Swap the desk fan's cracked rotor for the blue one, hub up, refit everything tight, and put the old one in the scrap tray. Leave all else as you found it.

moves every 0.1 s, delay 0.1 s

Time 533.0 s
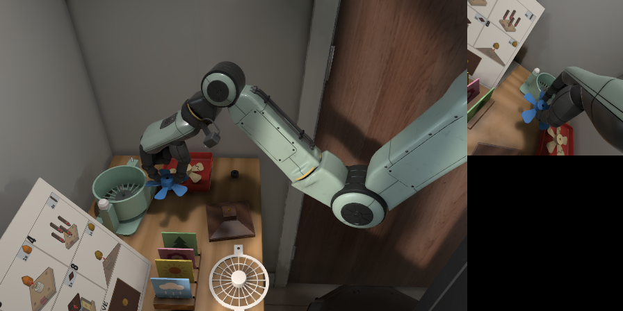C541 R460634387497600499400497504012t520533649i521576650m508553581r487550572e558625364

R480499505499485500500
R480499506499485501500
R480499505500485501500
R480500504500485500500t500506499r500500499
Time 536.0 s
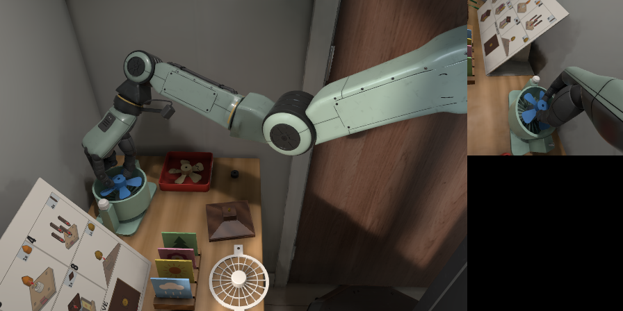C541 R429642395499600497425497434012t520533649i521576650m508553581r487550571e526595382

R500501500
R500501500
R500501500
R500501500
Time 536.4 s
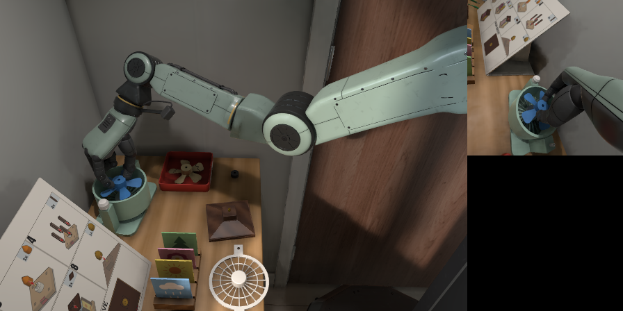C541 R429643394499600497425497434012t520533649i521576650m508553581r487550571e526595382

R500501499
R500501499
R500502500
hold
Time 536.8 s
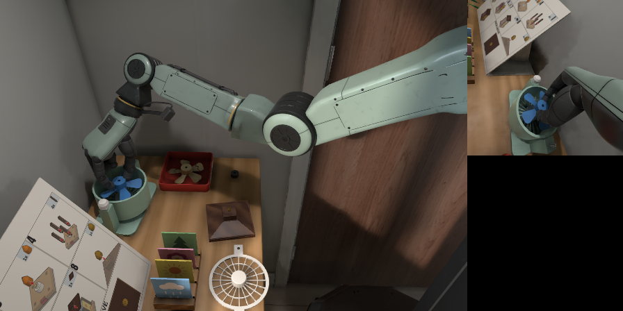C541 R429643394499600497425497434012t520533649i521576650m508553581r487550571e526595382

R500501500
R500502499
hold
R501501500
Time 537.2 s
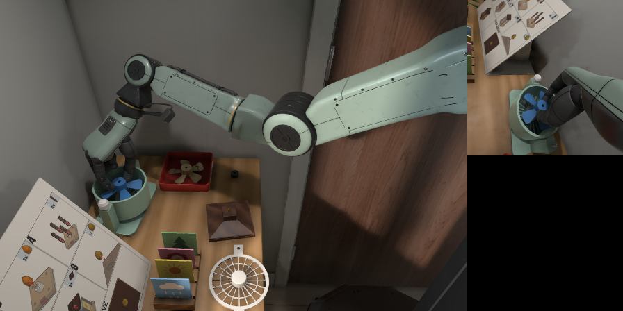C541 R429644394499600497425497434012t520533649i521576650m508553581r487550571e526595382

R500501500
R500502500
hold
R500500500
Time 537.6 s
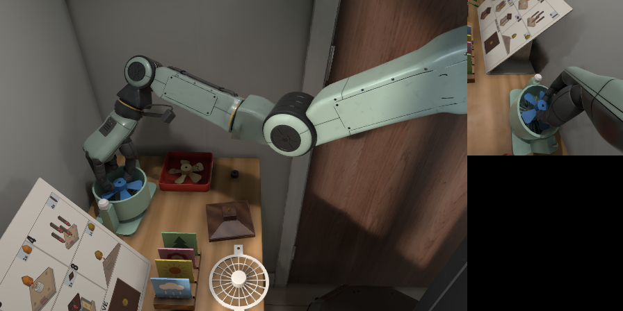C541 R429645394499600497425497434012t520533649i521576650m508553581r487550571e526596382

hold
hold
R500501500
R500502500
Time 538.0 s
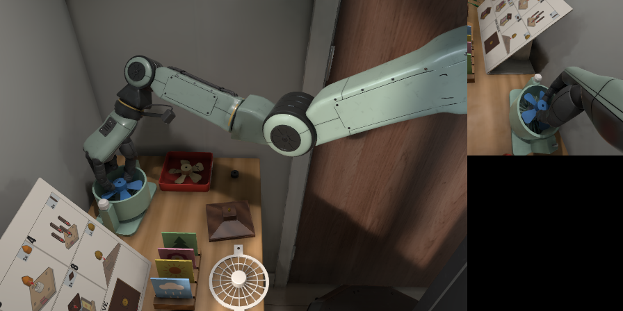C541 R429645394499600497425497434012t520533649i521576650m508553581r487550571e526596382

R500503500
R500500500
hold
hold
hold
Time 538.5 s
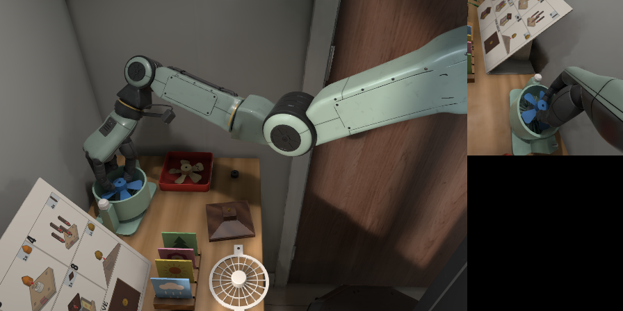C541 R429645394499600497425497434012t519533649i521576650m508553581r487550571e526596382

hold
hold
hold
R500500500500501500500
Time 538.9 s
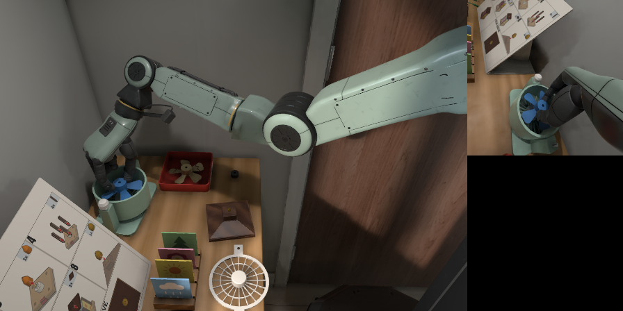C541 R429645394499600497425497434012t519533649i521576650m508553581r487550571e526596382

R501500501500503500500
R500501501500503500500
R500501500500503501500
R499500500500503501500
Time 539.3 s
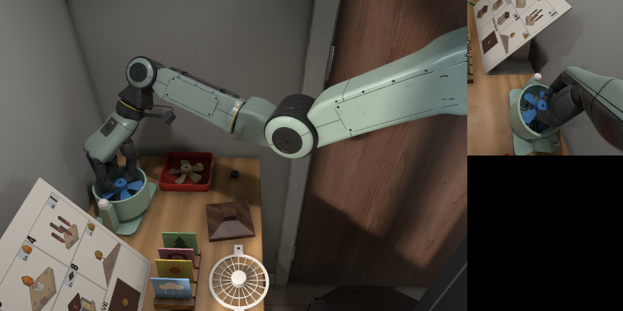C541 R429645394499600497423497436012t519533649i521576650m508553581r487550571e527597382

R499501500500503500500
R500501500500504500500
R501502500500504500500
R500501500500503500500
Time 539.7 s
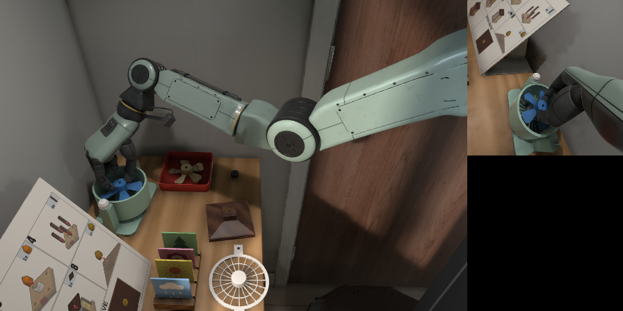C541 R429646395498600497420497441012t519533649i521576650m508553581r487550571e528599381

R500500500500503500500
R500500500500503500500
R500500500500503500500
hold
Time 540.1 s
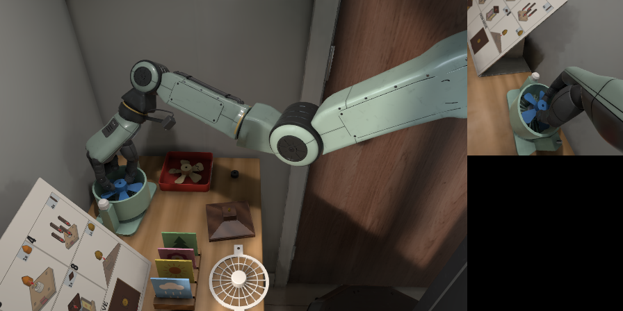C541 R429646395498600497417497445012t519533649i521576650m508553581r487550571e529600380

R501501500500501500500
hold
hold
hold
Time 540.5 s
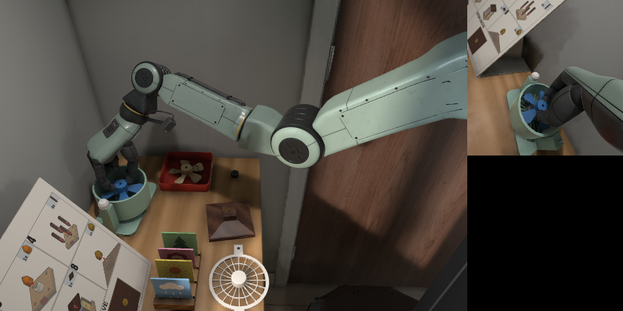C541 R429646394498600496416497446012t519533649i521576650m508553581r487550571e530601380

R500500500
R500502499
R500503499
R500504499
R500503500
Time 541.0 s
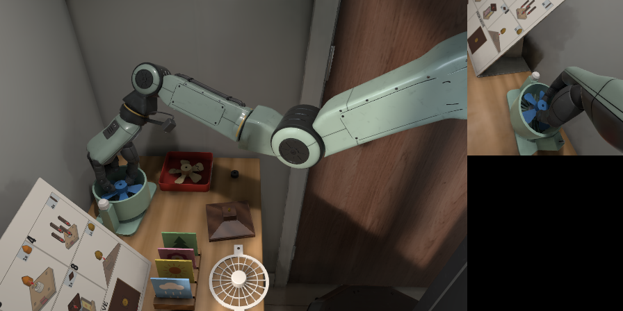C541 R429647394498600496416497446012t519533649i521576650m508553581r487550571e530601380

R501503500
R500503500
R500503500
R500503500
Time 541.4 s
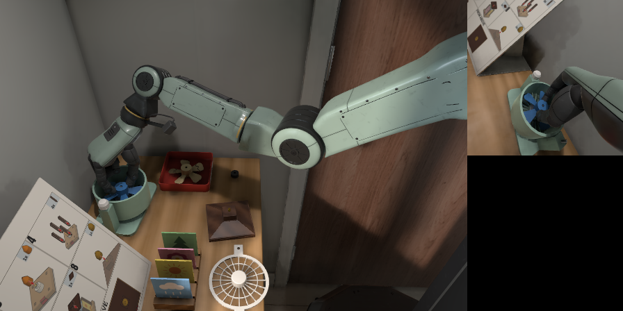C541 R429648394498600496416497446012t519533649i521576650m508553581r487550571e530601379

R500504500
R501503500
R501503500
hold
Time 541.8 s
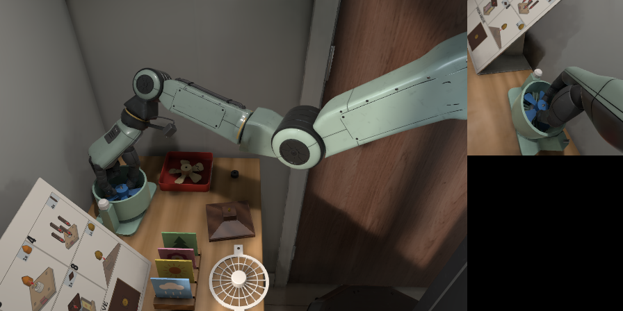C541 R430650394498600496416497446012t519533649i521576650m508553581r487550571e530602379

R500502500
R500502500
hold
R501501499
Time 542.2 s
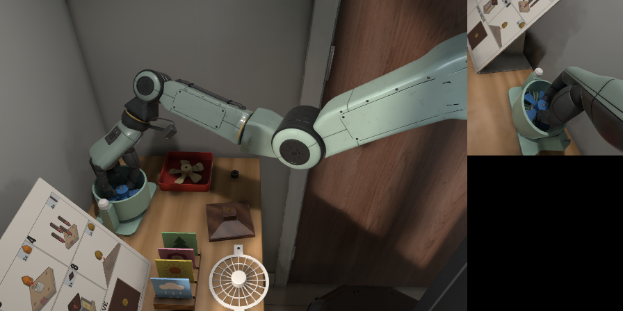C541 R430651394498600496416497446012t519533649i521576650m508553581r487550571e530602379

R501502499
hold
R500500500
hold
hold
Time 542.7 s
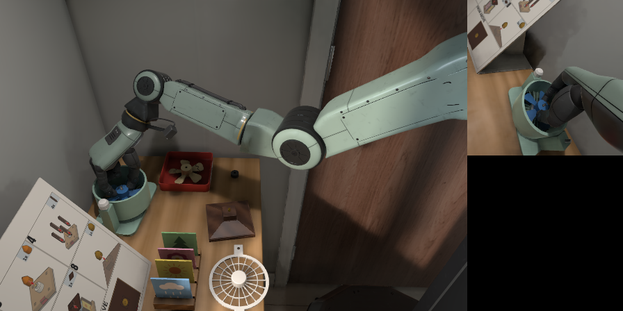C541 R430651394498600497416497446012t519533649i521576650m508553581r487550571e530602379

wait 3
Rt501504499i500496499
R501500500t500501500i500499500
Rt500499500i500501500
hold
Rt500499500i500501500
Rt500498500
Rt500496500i499504500
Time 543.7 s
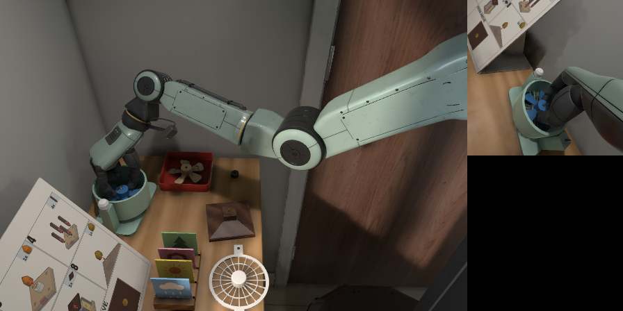C541 R430651394498600496416497446014t519532649i521578651m508553581r487550571e530602379

Rt501494500i499507499m500500503r500499504
Rt501497500i499506499m500500506r500499506
Ri500503500m500500506r500499506
Rm500499504r500500504
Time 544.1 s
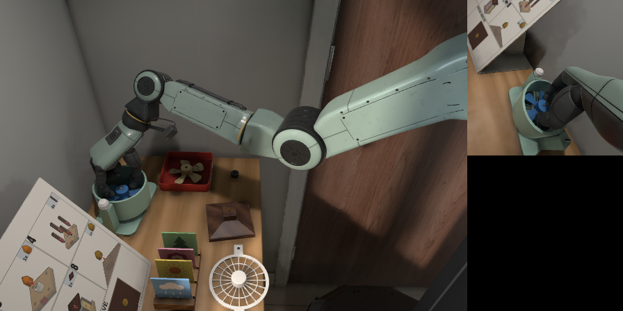C541 R430651394498600496416497446022t519527649i520584650m508552584r487549575e530602379

Ri500499500m500500503r500500503
Rm500500503
hold
hold
R500495500
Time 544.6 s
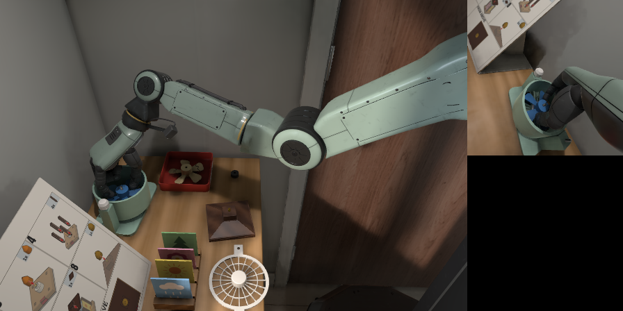C541 R430651394498600496416497446021t519528649i520584650m508552589r487549579e530602379

R500489501
R500483501
R499479500
R499476499501502499500
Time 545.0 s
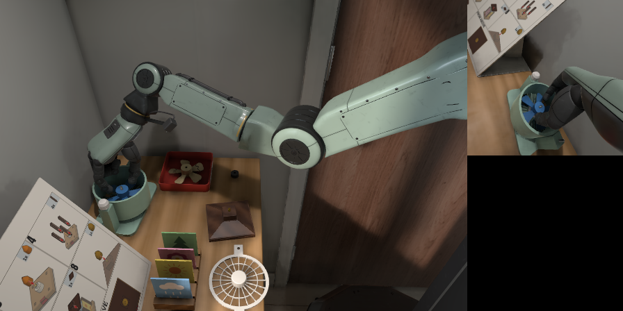C541 R430645395498600497416497446021t519528649i520584650m508552590r487549579e530601380

R499475498501503499500
R500478493501504499500
R500482488501505498500
R499488486501505498500
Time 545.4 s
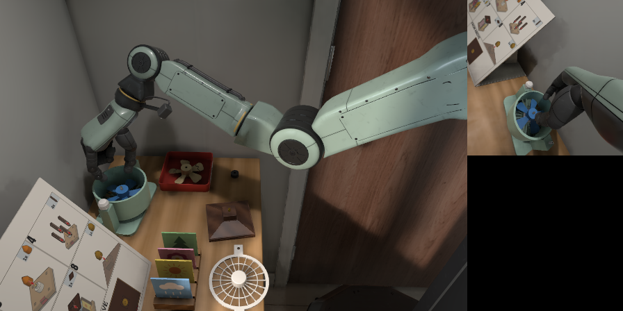C541 R430635392499600498413499451021t519528649i520584650m508552590r487549579e529601379

R498493488501504498500
R499498493
R500499498500501500500
hold
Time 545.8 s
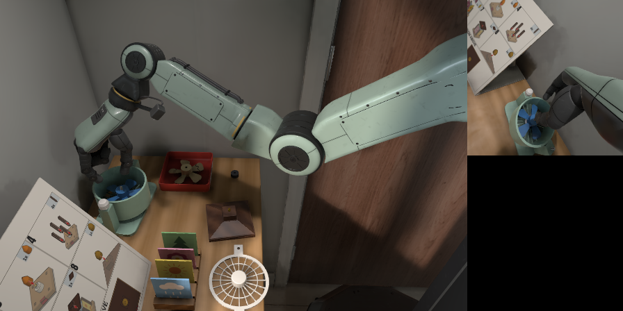C541 R429632388501600499411501455021t519528649i520584650m508552590r487549579e528602375

hold
R500501500
Rt500496501i500506502m499501505
Rt500484502i502516502m498507526
Rt500470501i506530501m497534551
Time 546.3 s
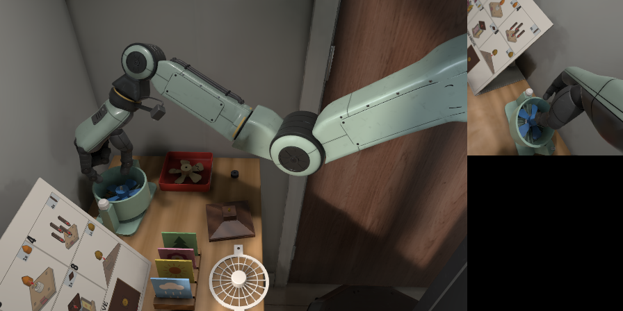C541 R429633388501600499410501456023t519527649i520586651m508552591r487549579e529602375

Rt500468499i509532498m500560551
Rt500476496i507522497m501559530
Ri505510497m502540508
Rm502519500
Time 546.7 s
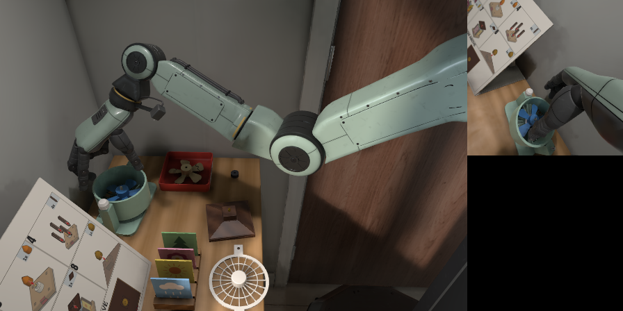C541 R429633388501600499410501456103t519492649i529622650m507607649r487549579e529602375

hold
hold
R500500499t500508501i500501499m500496500
R499500498t500511501i500497499m500492500
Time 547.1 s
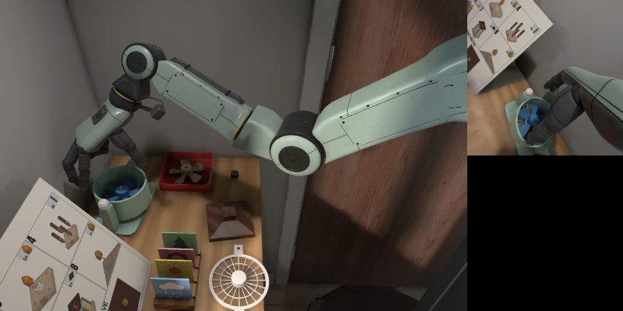C541 R429633388501600499410501456115t519487647i530620651m508625649r487549579e529602375

R499500497t500513501i501495499m500489500
R499500496t500511500i501493498m500489500
R499500496t500511500i500493499m500489500
R499500496t500511500i500491500m500489500
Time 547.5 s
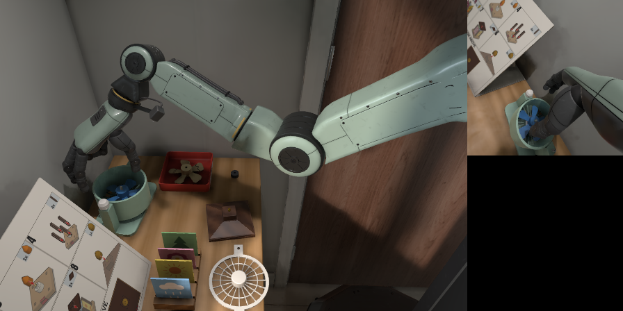C541 R429633387501600499410501456092t519502649i531613650m508614649r487549579e529602375

R500500495t500511500i500490500m500489500
R500501494t500511500i500489500m500489500
R499501494500501500500t500510500i500490500m500489500
R498501495t500509500i500490500m500489500
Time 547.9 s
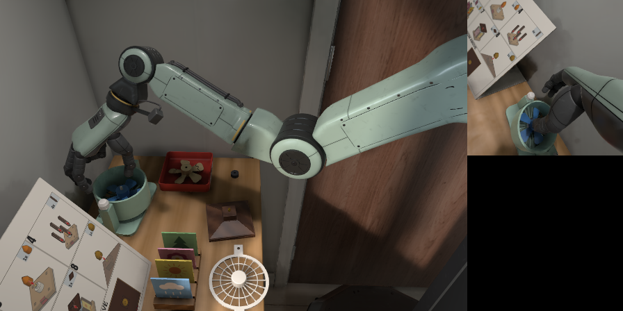C541 R429633385501600499410501456066t519515649i531601650m508600649r487549579e529603374

R498501494t500508500i500489500m500489500
R499500493t500508500i500489500m500490500
R499500493t500509500i500489500m500490500
R499500494500501500500t500503500i500495500m500495500
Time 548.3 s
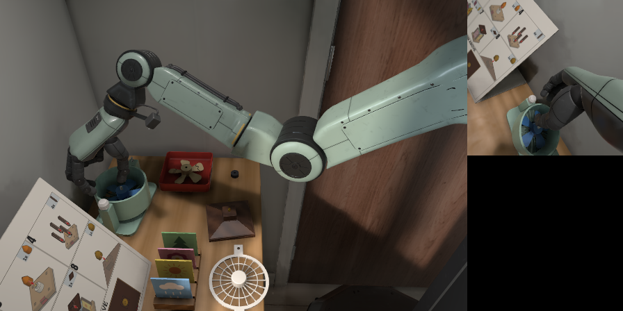C541 R428633382501600499410501456041t519526649i531587650m508586650r487549579e529603372

R500500494t500503500i500495500m500497500
R500500493t500499500i500499500
R499501493t500504499i500497499m500498499r500500498
R498501494t500502500i500499500m500499500r500500501
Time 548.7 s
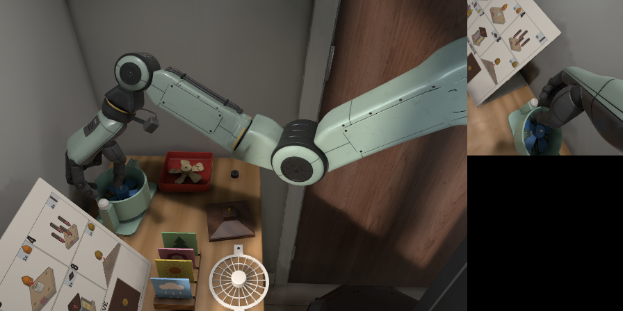C541 R428633379501600499410501457030t519531649i531580650m508580650r487549579e529604371

R499500494t500502500i500499500r500499500
R500500494500501500500t500503500i500498500m500499500r500500498
R500500495t500499500i500501500m500501500r500500501
R499501496t500499500i500501500m500501500r500500501
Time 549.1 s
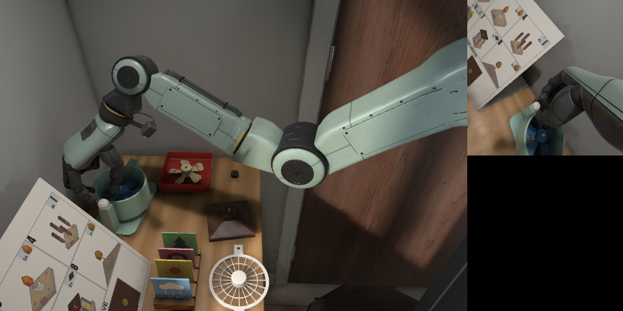C541 R427634377501600499409501458026t519533648i531579650m508579649r487548579e529604369

R499502497t500499500
R500504498
R500504499
R500503500
